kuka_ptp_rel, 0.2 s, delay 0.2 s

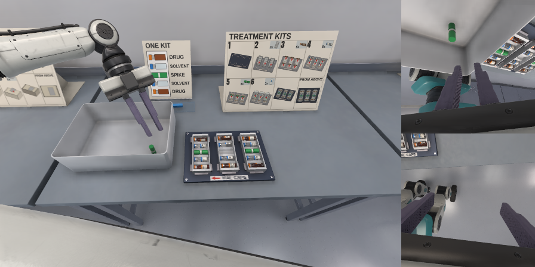R joints 147 72 -105 119 -54 115 -127, 290 -329 322, 0 0 -100, 0 -100 0, 128. L joints 92 51 -97 85 131 -91 80, 409 201 129, -43 -47 -77, 74 -67 0, 25. Torso joints 386. Base. Head 10 52. Camera 144 13 488, 60 11 -79, 17 -98 0

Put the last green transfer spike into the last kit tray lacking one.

R: PTP_REL {A1 0.10, A2 -0.08, A3 0.07, A4 -0.18, A5 0.11, A6 0.15, A7 -0.02}
L: PTP_REL {A1 -3.00, A2 1.58, A3 -0.42, A4 -1.35, A5 1.63, A6 1.78, A7 -2.08}
SET_torso({t1 -1.2})
